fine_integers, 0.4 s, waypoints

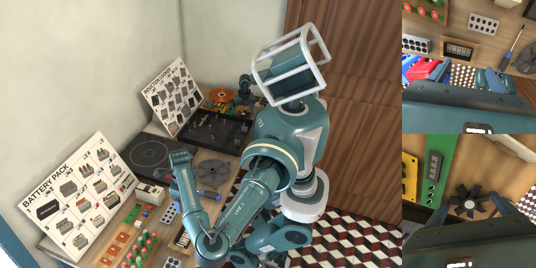R 345 -479 820, 0 0 -100, -80 -60 0, 99. L 312 312 970, 0 -1 -100, 1 -100 1, 80. Base. Camera -62 909 1856, 34 -69 -64, -91 -41 -4
34513,-47873,81980,28098,-14022,31,9871,31221,31230,96999,31354,115,0,8000,0,0,0

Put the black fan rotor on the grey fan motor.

34513,-47827,81982,28096,-14021,50,5871,31216,31239,96998,31355,116,1,8000,1,0,0
